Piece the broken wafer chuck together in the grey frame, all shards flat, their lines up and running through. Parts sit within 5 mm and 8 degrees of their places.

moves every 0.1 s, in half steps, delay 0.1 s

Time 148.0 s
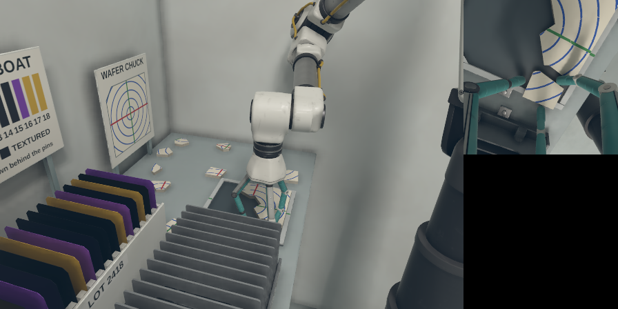C528 R518627401500600501593500463060t500464700i531519700m469519700e553524477

R505494491512476486500
R508496497
R513496504
R518498511
R521498517
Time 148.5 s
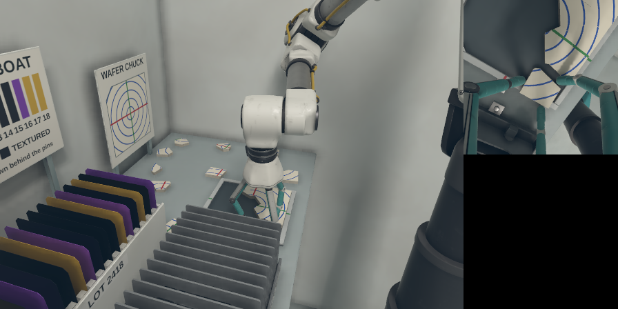C528 R519626400508599508597494476060t500464700i531519700m469519700e549528473

R523498517
R521498515
R516498510
R511498506
hold
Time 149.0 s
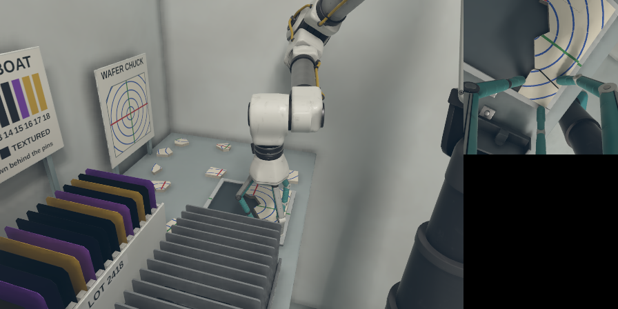C528 R523626403508599509597494476060t500464700i531519700m469519700e551524476

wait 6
R504498499
hold
Rt500500499
hold
hold
hold
R500486502t500500501
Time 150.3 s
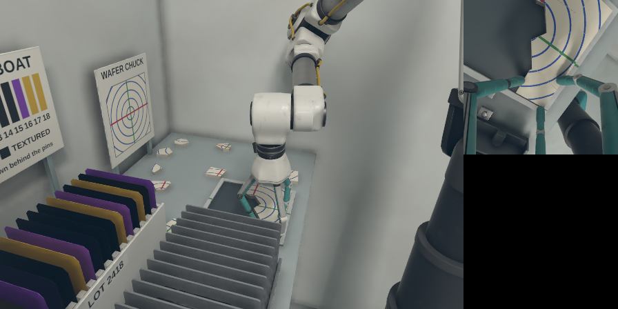C528 R524626404508599509597494476060t500463699i531519700m468518700e551524477

R497476509502504500500
R491470530502524502500
R486474549505550505500
R482482564505578507500
R480488566506596509500
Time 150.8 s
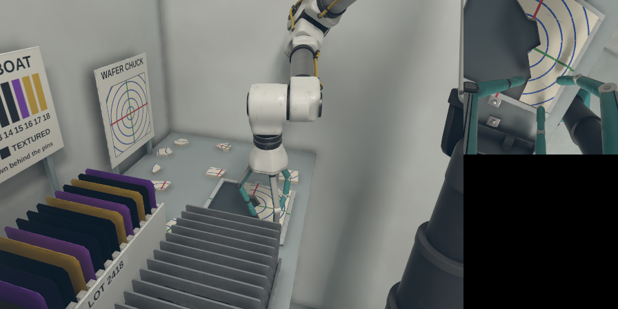C528 R523623408508599509594495466060t500463700i531519700m468519700e551519479

R480492566506606511500
R480494566506610511500
R482494566506612511500
R482494564506608509500
R483494555505598507500
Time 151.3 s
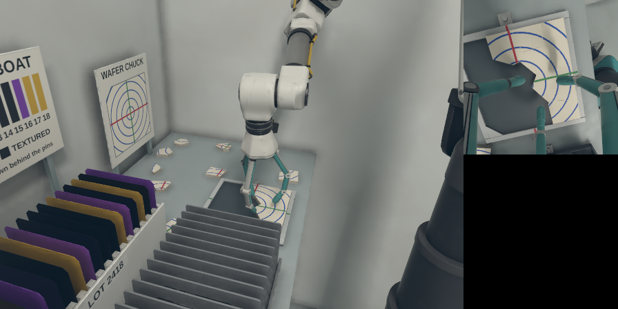C528 R518621422507600507543503410060t500463700i531519700m468519700e553506485

R485496547505582507500
R489496534503562506500
R494498525503542504500
R496496515502524502500
hold
